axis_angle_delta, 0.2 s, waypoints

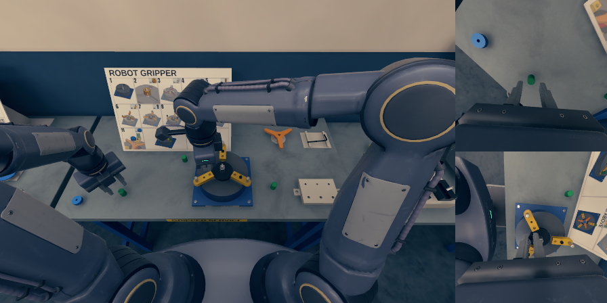R 344 59 161, -1 -1 -100, 99 17 -1, 9. L 326 354 60, 0 0 -100, 70 -71 0, 35. Base. Head 0 54. Camera 45 1 645, 58 0 -81, 0 -100 0

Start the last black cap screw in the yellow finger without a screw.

right position: 0.0 1.5 -2.4; rotation: 0.06 -0.05 1.00 4.7; gripper: 0.0
base: 0.0 0.0 0.0
